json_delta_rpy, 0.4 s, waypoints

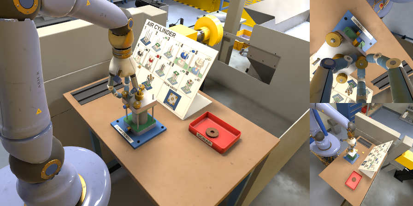R 402 99 163, 0 0 -100, -15 99 0, 23, tips 0 -19 146, 17 10 146, -17 10 147. Base. Camera 1 -407 646, 57 52 -64, 69 -72 3

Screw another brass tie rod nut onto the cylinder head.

{"arm": {"position": {"x": 0.2, "y": 0.0, "z": -0.1}, "rotation": {"roll": 0.0, "pitch": 0.0, "yaw": -25.2}, "grip": 0.04, "thumb": {"thumb_x": 0.0, "thumb_y": 10.4, "thumb_z": -5.0}, "index": {"index_x": -14.5, "index_y": -7.1, "index_z": -7.7}, "middle": {"middle_x": 15.1, "middle_y": -8.7, "middle_z": -8.7}}}
